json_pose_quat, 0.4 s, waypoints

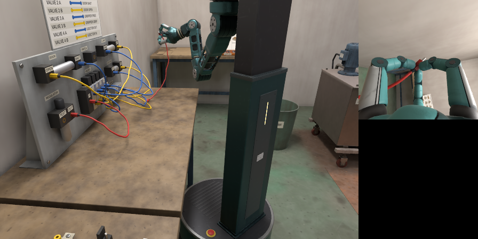R 630 -34 1137, 99 12 -1, 9 -70 71, 12, tips 0 -16 135, 9 5 134, -14 8 135. Base. Camera -693 858 1290, 72 -56 -42, -62 -79 -2
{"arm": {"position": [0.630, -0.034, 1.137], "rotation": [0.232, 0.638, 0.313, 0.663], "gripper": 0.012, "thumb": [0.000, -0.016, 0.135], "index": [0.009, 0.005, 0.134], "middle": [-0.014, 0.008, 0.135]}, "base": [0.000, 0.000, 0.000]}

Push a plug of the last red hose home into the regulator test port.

{"arm": {"position": [0.628, -0.035, 1.139], "rotation": [0.233, 0.638, 0.313, 0.664], "gripper": 0.000, "thumb": [0.000, -0.010, 0.132], "index": [0.009, 0.006, 0.134], "middle": [-0.007, 0.002, 0.128]}, "base": [-0.073, 0.001, -0.007]}
